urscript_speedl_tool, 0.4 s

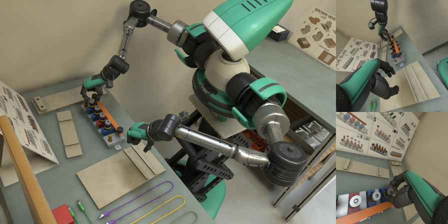R -190 851 920, 0 100 -1, -100 0 5, 14, tips 13 33 124, 23 61 125, 6 63 125, -10 40 62, -21 40 56. L 33 789 650, -2 100 0, 72 1 -69, 34, tips 15 -23 124, 23 -71 125, 6 -71 125, -10 -40 66, -21 -39 60. Base. Camera 1801, 11 68 72, 99 -16 0

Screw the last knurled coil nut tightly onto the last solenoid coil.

speedl(in_tool([0.002, 0.001, 0.001, 0.00, 0.03, 1.33]), a=5) # right
rq_move(255) # right
set_thumb([0.004, 0.016, -0.010]) # right
set_index([0.000, -0.008, -0.002]) # right
set_middle([-0.001, -0.009, -0.004]) # right
set_ring([0.000, 0.001, -0.008]) # right
set_little([-0.001, 0.002, -0.007]) # right
speedl(in_tool([0.000, 0.000, 0.000, 0.00, 0.00, 0.00]), a=5) # left
rq_move(166) # left
set_thumb([0.000, 0.000, 0.000]) # left
set_index([0.000, 0.000, 0.000]) # left
set_middle([0.000, 0.000, 0.000]) # left
set_ring([0.000, 0.000, 0.000]) # left
set_little([0.000, 0.000, 0.000]) # left
set_base([0.000, 0.000, 0.000])
